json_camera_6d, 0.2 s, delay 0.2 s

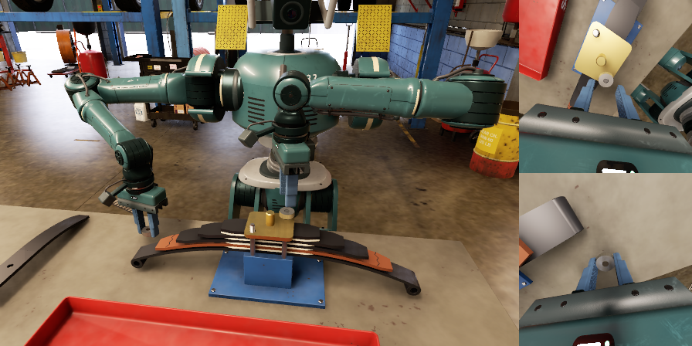R -280 143 833, 0 89 45, -93 -16 34, 30. L 57 44 669, 0 90 45, -16 -44 88, 39. Base. Camera 540, 0 -89 -45
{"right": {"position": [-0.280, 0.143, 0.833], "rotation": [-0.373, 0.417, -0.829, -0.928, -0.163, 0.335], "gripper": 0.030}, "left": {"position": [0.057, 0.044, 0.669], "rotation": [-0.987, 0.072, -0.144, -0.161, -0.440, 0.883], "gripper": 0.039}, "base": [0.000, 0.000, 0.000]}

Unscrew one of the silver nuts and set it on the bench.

{"right": {"position": [-0.282, 0.163, 0.844], "rotation": [-0.408, 0.407, -0.818, -0.913, -0.185, 0.363], "gripper": 0.018}, "left": {"position": [0.057, 0.044, 0.669], "rotation": [-0.987, 0.072, -0.144, -0.161, -0.440, 0.884], "gripper": 0.039}, "base": [0.000, 0.000, 0.000]}
